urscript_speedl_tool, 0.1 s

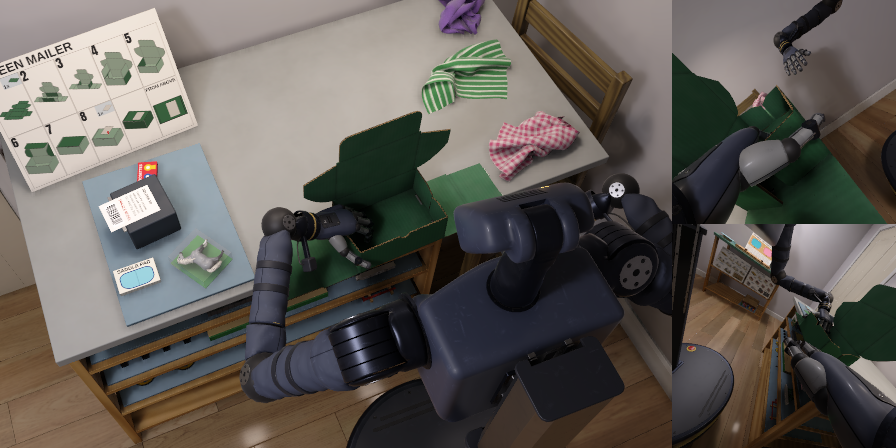R 449 1481 818, -20 97 -12, -96 -22 -14, 29, tips 55 104 74, 27 143 97, 4 153 102, -18 145 97, -40 123 85. L 39 1501 851, 29 95 9, -88 30 -37, 8, tips 100 -59 76, 21 -80 125, 6 -83 125, -13 -81 121, -33 -82 110. Base. Camera 2307, 0 86 52, 100 0 0

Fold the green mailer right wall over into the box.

speedl(in_tool([-0.149, -0.181, 0.010, 0.08, -0.56, 0.47]), a=5) # right
rq_move(177) # right
set_thumb([0.000, 0.000, 0.000]) # right
set_index([0.000, 0.000, 0.000]) # right
set_middle([0.000, 0.000, 0.000]) # right
set_ring([0.000, 0.000, 0.000]) # right
set_little([0.000, 0.000, 0.000]) # right
speedl(in_tool([0.000, 0.000, 0.000, 0.00, 0.00, 0.00]), a=5) # left
rq_move(255) # left
set_thumb([0.000, 0.000, 0.000]) # left
set_index([0.000, 0.000, 0.000]) # left
set_middle([0.000, 0.000, 0.000]) # left
set_ring([0.000, 0.000, 0.000]) # left
set_little([0.000, 0.000, 0.000]) # left
set_base([0.000, 0.000, 0.00])
